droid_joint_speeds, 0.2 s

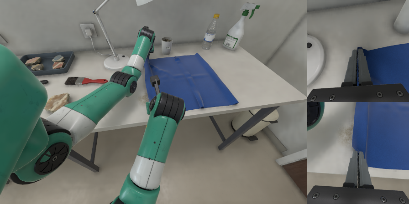R joints -58 68 56 -160 88 -26, 273 385 151, 1 64 -77, 100 -1 0, 2. L joints 57 68 53 160 83 26, 289 792 151, 4 68 -74, 100 -5 0, 2. Torso joints 60. Base. Head 80 50. Camera 213 76 553, 11 63 -77, 98 -17 0

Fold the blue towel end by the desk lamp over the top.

[0.19, 0.20, -0.21, 0.01, -0.22, 0.06, 1.00, -0.19, 0.22, -0.28, -0.03, -0.25, -0.05, 1.00, 0.000, 0.000, 0.000, 0.00, 0.00, 0.00]
